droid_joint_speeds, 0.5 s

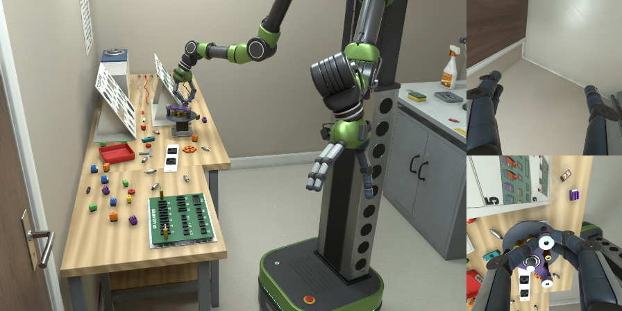R joints 57 16 71 28 -64 127, 400 -633 953, -7 2 -100, -98 19 7, 17, tips 0 -16 145, 12 17 147, -12 18 146. L joints 41 37 76 -30 -114 -46, 531 685 1182, 33 34 -88, -94 6 -33, 126, tips 0 75 145, 12 -74 147, -12 -74 147. Torso joints 840. Base. Camera 1099 1331 1654, -39 -81 -43, -90 43 1

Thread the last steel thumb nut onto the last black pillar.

[-0.07, -0.07, 0.10, -0.44, 0.26, 0.86, 0.99, 0.000, 0.000, 0.000, 0.000, 0.000, 0.000, 0.000, 0.000, 0.000, 0.00, 0.00, 0.00, 0.00, 0.00, 0.00, 0.00, 0.000, 0.000, 0.000, 0.000, 0.000, 0.000, 0.000, 0.000, 0.000, 0.000, 0.000, 0.000, 0.000]
